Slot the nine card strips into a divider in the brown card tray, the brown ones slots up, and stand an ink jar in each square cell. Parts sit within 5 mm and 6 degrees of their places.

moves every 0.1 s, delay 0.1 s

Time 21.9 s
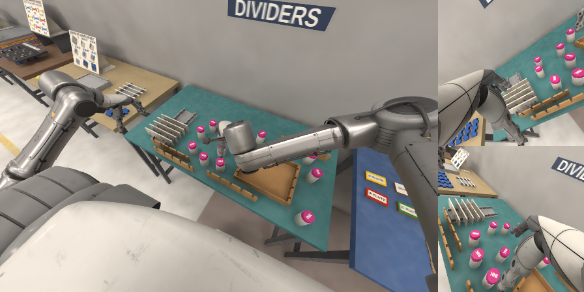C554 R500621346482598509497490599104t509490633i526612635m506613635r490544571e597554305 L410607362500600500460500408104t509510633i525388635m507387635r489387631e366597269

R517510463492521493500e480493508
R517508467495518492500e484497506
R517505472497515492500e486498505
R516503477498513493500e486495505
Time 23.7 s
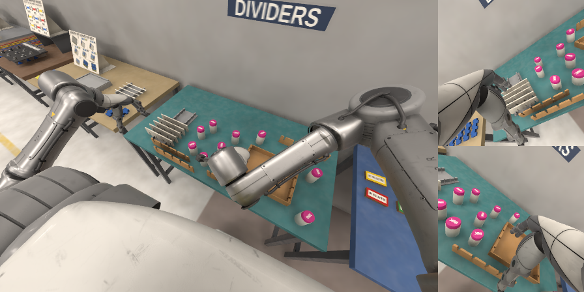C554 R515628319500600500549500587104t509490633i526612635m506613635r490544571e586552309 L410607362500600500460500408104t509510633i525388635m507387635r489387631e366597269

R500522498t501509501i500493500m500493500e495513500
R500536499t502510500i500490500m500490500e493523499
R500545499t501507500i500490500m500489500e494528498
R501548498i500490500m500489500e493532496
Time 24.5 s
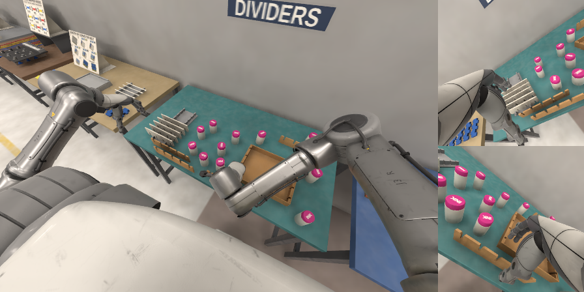C554 R515655319500600500549500587071t511504634i526591636m506592635r490544571e582569307 L410607362500600500460500408104t509510633i525388635m507387635r489387631e366597269

Rt502510500i500489500m500489500e499503499
R500501498t502510500i500489500m500489500
R500500499500501500500t502510500i500489500m500489500
Rt502510500i500494500m500495500
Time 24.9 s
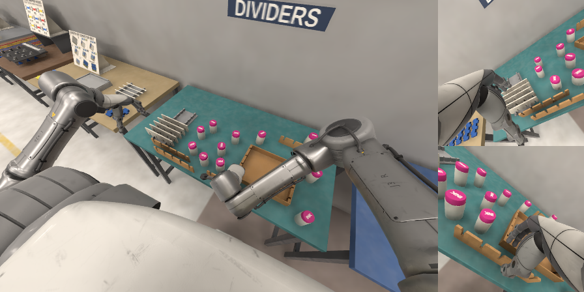C554 R515659319500600500549500587044t513517634i526577636m506577635r490544571e582571307 L410607362500600500460500408104t509510633i525388635m507387635r489387631e366597269

Rt502510500i500496500m500496500
R501499498t500501500
Rt500503499i499496499m500495499r500500499
R501500499t500501500i500500499m500499500r500499500
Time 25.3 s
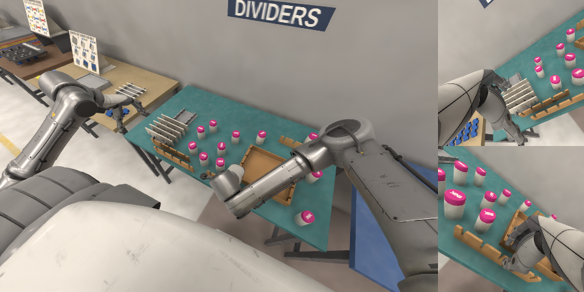C554 R515659319500600500550500587027t515527634i526570636m506571635r490544571e582571306 L410607362500600500460500408104t509510633i525388635m507387635r489387631e366597269

R501507499t501505500i500501500e503512496
R501515500r500500501e506524491
R501520500i500499500m500499499r500501500
R501520499t500507498i499495499m500496498r500501498
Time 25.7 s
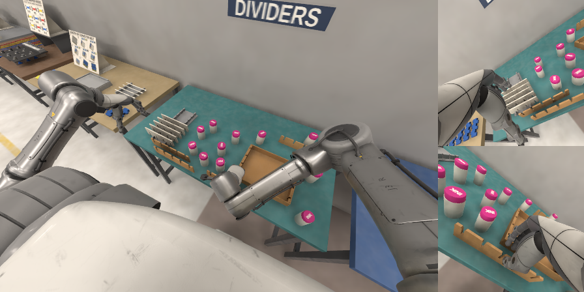C554 R516661319500600500550500587024t515529634i526569635m506569635r490543571e583576305 L410607362500600500460500408104t509510633i525388635m507387635r489387631e366597269

R500515498501500501500t500501500i500499500m501500500r499500500e500514494
R500509498i500502501e503513494
Rm500503501r500500501e502508496
R501501499
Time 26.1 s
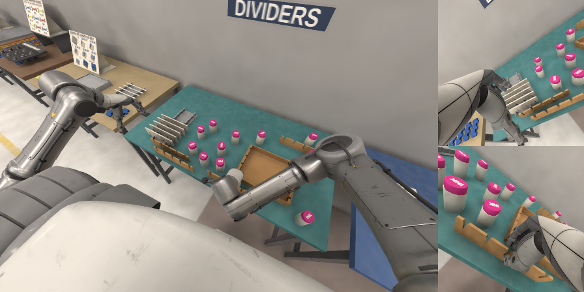C554 R516669319500600500550500587019t516533634i525568635m507568635r489544571e584583302 L410607362500600500460500408104t509510633i525388635m507387635r489387631e366597269

hold
hold
Rt501504501i500497500m500497501
Ri501496500m500496500
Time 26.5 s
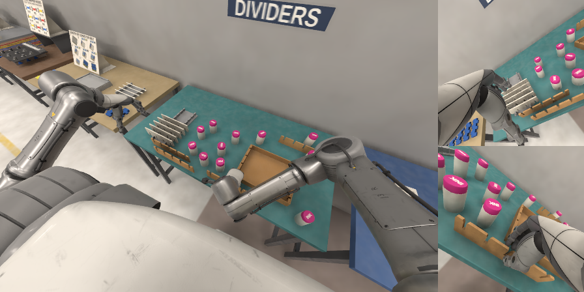C554 R516669319500600500550500587021t516532634i525569636m507570635r489544571e584583302 L410607362500600500460500408104t509510633i525388635m507387635r489387631e366597269

Rt501505500
Rt501508499i500495499m500495498
Rt502509499i499495499m500495499
Rt501508499i499495499m500495499
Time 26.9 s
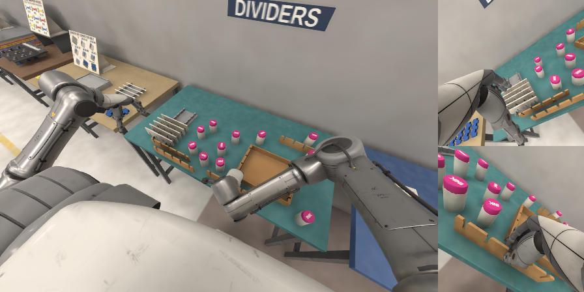C554 R516669319500600500550500587008t517539634i526564635m507564634r489544571e584583302 L410607362500600500460500408104t509510633i525388635m507387635r489387631e366597269

Rt501505499i499495499m500496499
Rt501507498i499494498m500495498
Rt502510497
Rt502512496
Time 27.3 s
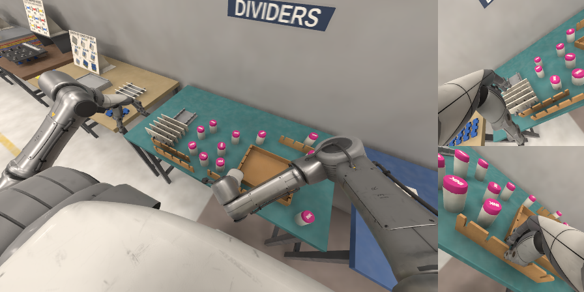C554 R516669319500600500550500587002t517543634i525561635m507561634r489544571e584583302 L410607362500600500460500408104t509510633i525388635m507387635r489387631e366597269

hold
Rt502513496
Rt503513495
Lr500502500
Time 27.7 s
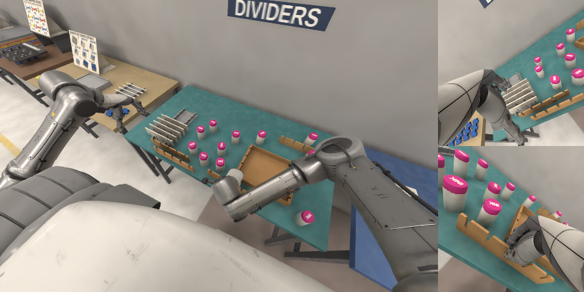C554 R516669319500600500550500587001t517544634i525561635m507561634r489544571e584583302 L410607362500600500460500408104t509510633i525388635m507387635r489387631e366597269

Lr499521500
Li501500500r499555485
Lr500563458
Lr501544444
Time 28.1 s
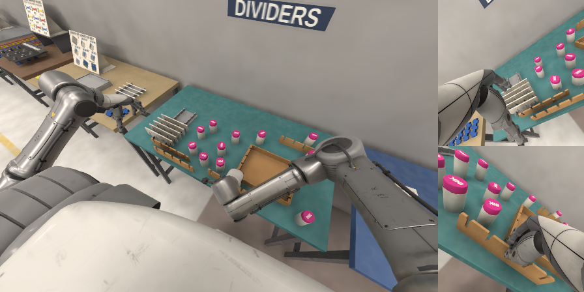C554 R516669319500600500550500587001t518545634i526562635m507561634r489544571e584583302 L410607362500600500460500408104t509510633i525388635m507387635r488413630e366597269

Lr502515458
Lr501502481
Lr501500494
L501500498t501496501i500502501m500502500r500500498
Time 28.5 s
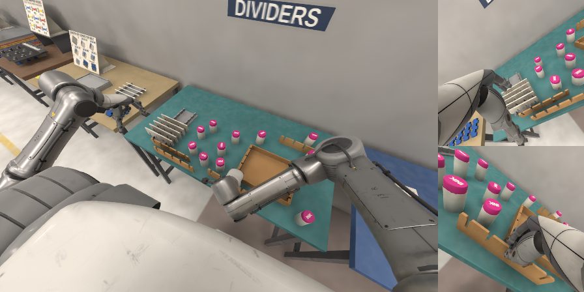C554 R516669319500600500550500587001t518545634i526562635m507561634r489544571e584583302 L410607362500600500460500408104t509510633i526388635m507387635r489457574e366597269

R501497499 L506509497501501499500t501493501i500506501m500505500
R501494499 L512521495503501499500t501491500i500509500m500508500
R501485498 L518534493504502498500t502490500i500508499m500510500
R501475498 L522543491505503498500t502490500i500505498m500511500
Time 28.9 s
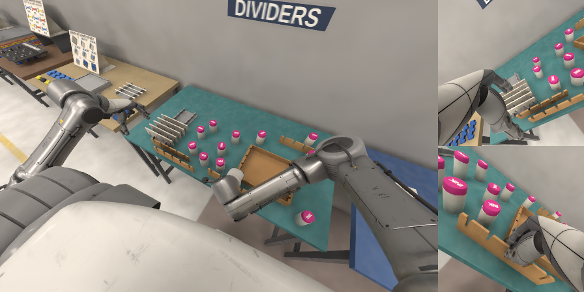C554 R516667320500600500550500587001t518545634i526562635m507561634r489544571e584583302 L413613362501600502459502409090t510501634i526397637m506394635r489457572e368600267

R501467499e505479507 L525549490506503497500t502490500i500505499m500511500
R502462501 L527550491506503497500t502490500i500507500m500511500
R505456502 L526551491506503497500t502489500i500510500m500511500e534535473
R509453504500500499500 L526551491506503497500t502490500i500511500m500511500
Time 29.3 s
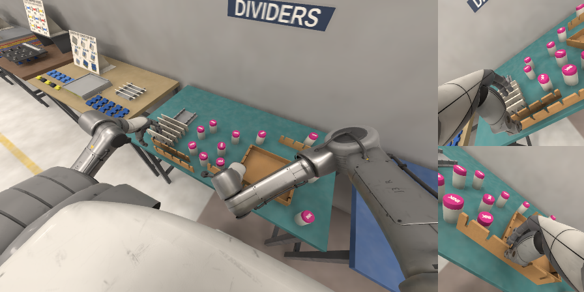C553 R516656320499600500550500587001t518545634i526562635m507561634r489544571e586576304 L422631359505600508456510411070t512490634i526403635m506406635r489457572e377614257

R513460506501500499500 L525549490506503498500t502490500i500511500m500511500
R516471508502500498500e514477501 L524545491505503498500t501491500i500511500m500511500
R526484514504500497500e517479498 L518534493504502498500t501491500i500511500m500511500
R535494520506500496500e523483494 L512523495503501498500t501492500i500511500m500511500
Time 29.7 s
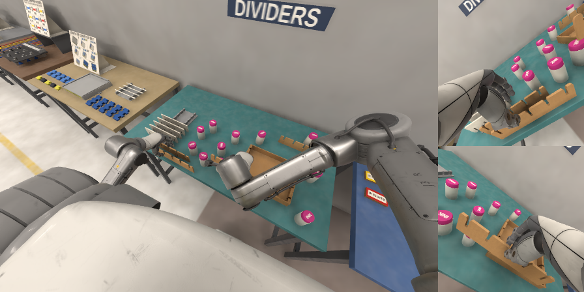C553 R522639324501600503550497587001t518545634i526562635m507561634r489544571e592565305 L433654356509598516452519414040t514477634i526419635m506422635r489457572e391625246

R540501523507500496500e528488490 L506512497t501491500i500511500m500505500
R541503523507500496500e526491489 L503505498t500498500i500504500m500504500
R538506521507500496500e522493490 Lt500497500i500504500
R534509518506500497500e519497490 Lt500499500i500501500
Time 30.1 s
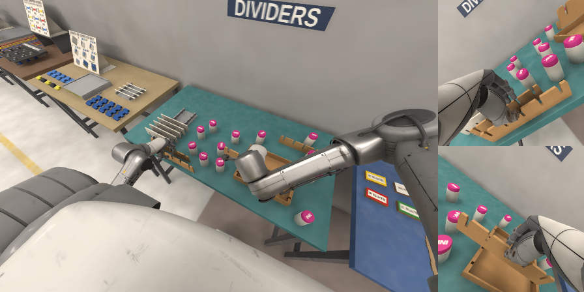C553 R538639334507599512549486586001t518545634i526562635m507561634r489544571e602559302 L436659356510598518452521415023t515469634i526429635m506430635r489457572e395627243

R535513520507500497500e516501490 L500499498t500494499i500503500m500503499r500500498
R540517522507500496500e518504488 Lt500499500i500501500m500501500r500500499
R543519523508499496500e517505488 Lt500498500i500501500m500502500
R544519524508499496500e516506488 Lt500501500m500499500r500500501
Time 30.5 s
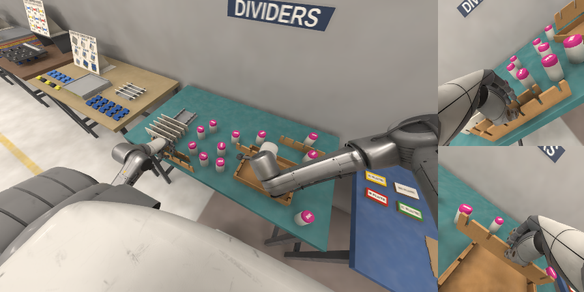C553 R554645344512597521548476584001t518545634i526562635m507561634r489544571e610559297 L436659355511598518452521415018t516466634i526432635m506433635r489457570e395627242

R543519523508500496500e513508489
R538517521507500496500e511509490 Lt500501500
R529512515e507507493 L500499499
R519508510e505505495
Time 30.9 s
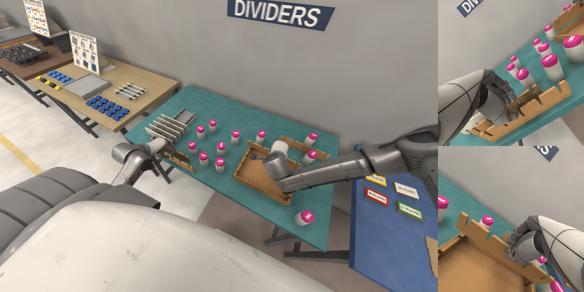C553 R570653354518594530546465582001t518545634i526562635m507561634r489544571e615562293 L435659355510598518452521415019t516467634i526432635m506432635r489457571e395627242

R510503505501500500500e503502497
R505501501e501501499
hold
R501500499
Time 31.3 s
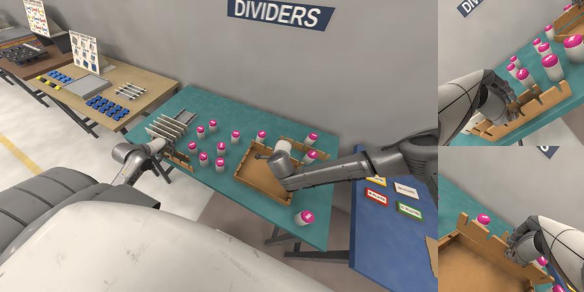C553 R574655356518594531545465582001t518545634i526562635m507561634r489544571e617562291 L435659356510598518452521415019t516467634i526432635m506432635r489457571e395627242

R501499500
hold
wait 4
L501498498
hold
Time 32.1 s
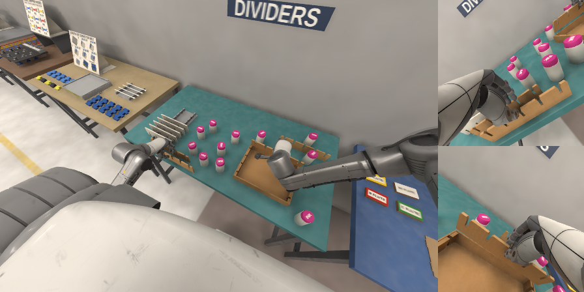C553 R574655357518593531546464582001t518545634i526562635m507561634r489544571e617563291 L435659356510598518452521415019t516467634i526432635m506432635r489457571e395627242

L500498498
L500499498
hold
R500499498501500500500
R499502496503499499500
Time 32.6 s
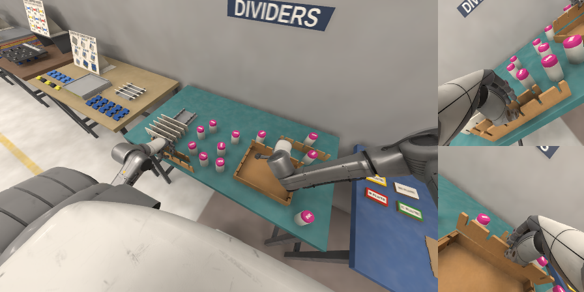C553 R574655357518593531546464582001t518545634i526562635m507561634r489544571e617563291 L435659355511598518452521415019t516467634i526432635m506432635r489457571e395627242

R498505494504498497500e501516495
R498506494504497497500e502519493
R499505494504498498500e502517493
R500505496503499498500e500512496
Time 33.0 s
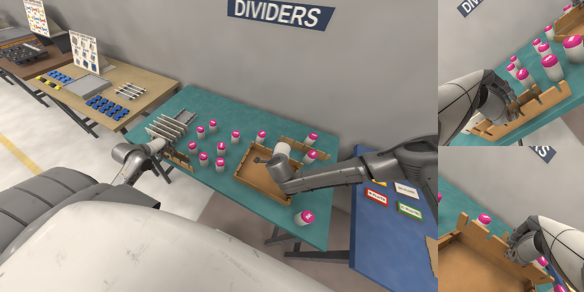C553 R574656356520591535543460581001t518545634i526562635m507561634r489544571e618567290 L436659355511598518452521415019t516467634i526432635m506432635r489457571e395627242

R500504498502499499500
R500503498
R499502498
hold
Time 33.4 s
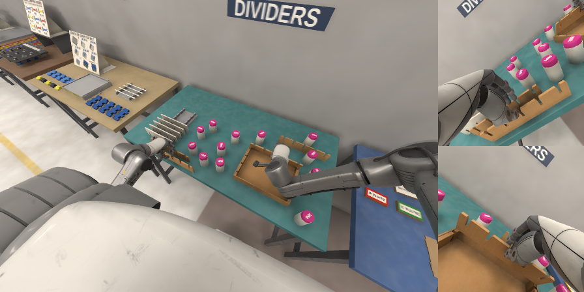C553 R574658355521590538541457580001t518545634i526562635m507561634r489544571e618571289 L435659355510598518452521415019t516467634i526432635m506432635r489457571e395627242

hold
hold
R501501498
R500502497
R500503497499500500500
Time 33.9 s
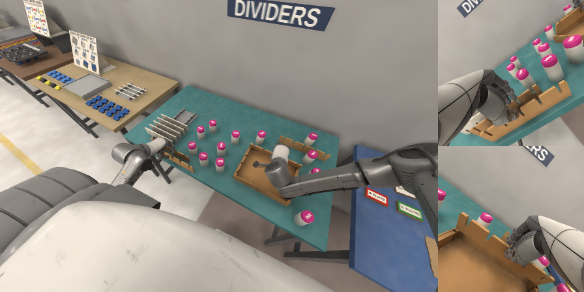C553 R573659355520590538541457580001t518545634i526562635m507561634r489544571e618572289 L436659355511598518452521415019t516467634i526432635m506432635r489457571e395627242

R499502497
R499502497
R499502496
R500502496
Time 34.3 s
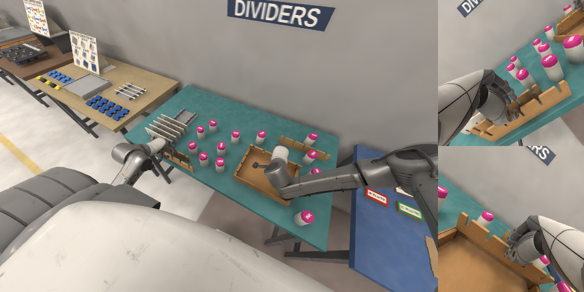C553 R573660354521590537541457581001t518545634i526562635m507561634r489544571e617573288 L435659355510598518452521415019t516467634i526432635m506432635r489457571e395627242

R500502497
R500501498
hold
R500499498
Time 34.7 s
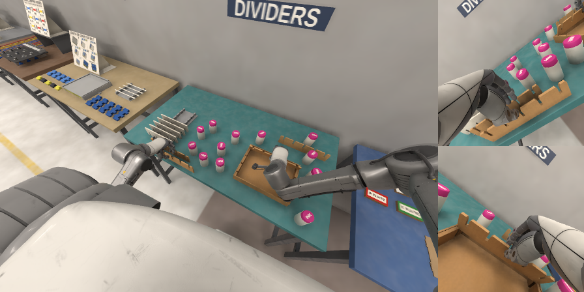C553 R573661353521590537541457581001t518545634i526562635m507561634r489544571e617574288 L435659355510598518452521415019t516467634i526432635m506432635r489457571e395627242

hold
hold
R503499502494500504500e503489502 L500505500
R505499506487500507500 L499511500
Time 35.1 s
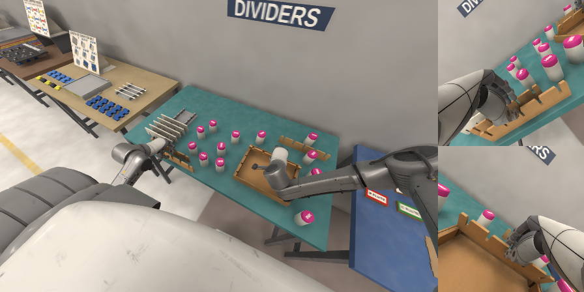C553 R573661353521590537541457581001t518545634i526562635m507561634r489544571e617574288 L435659355510598518452521415019t516467634i526432635m506432635r489457571e395627242

R506500508483500510500 L499515500
R506502509483500510500 L500515500
R507505509483500510500e502479504 L501511499
R506507509484500510500 L501506499
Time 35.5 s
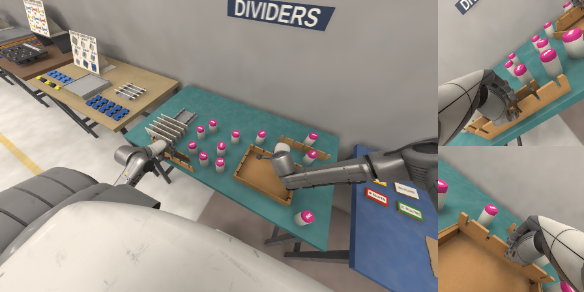C553 R574662356510598517544480587001t518545633i526562635m507562634r489544571e620566289 L435664356511598518452521415019t516467634i526432635m506432635r489457571e396628242

R504508505490500506500 L500503498
R502509501 L500503497
R500508498 L500503497
R501506498 L499503497
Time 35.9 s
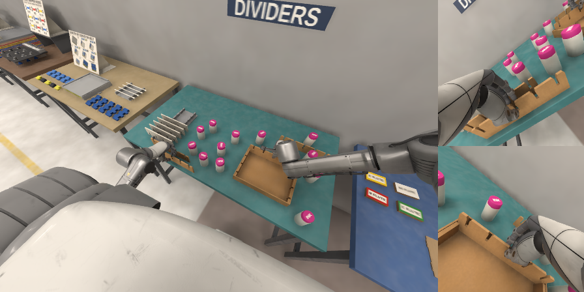C554 R575666358501600502545498589001t518545633i526562635m507562634r489544571e619562290 L435666356510598518452521415019t516467634i526432635m506432635r489457571e397628241

L499504497
L500504498
hold
L500500499
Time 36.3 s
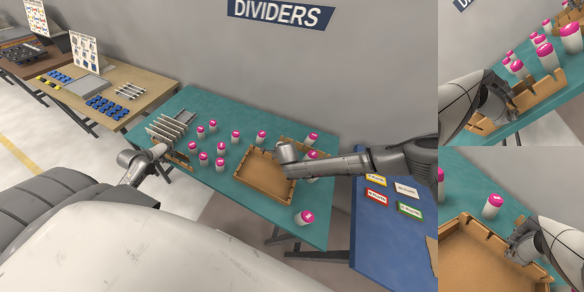C553 R575668358501600502545498589001t518545633i526562635m507562634r489544571e619564290 L435668355511598518452521415019t516467634i526432635m506432635r489457571e397628240

hold
hold
Lt501496501i500503500m500503500
Lm500504500
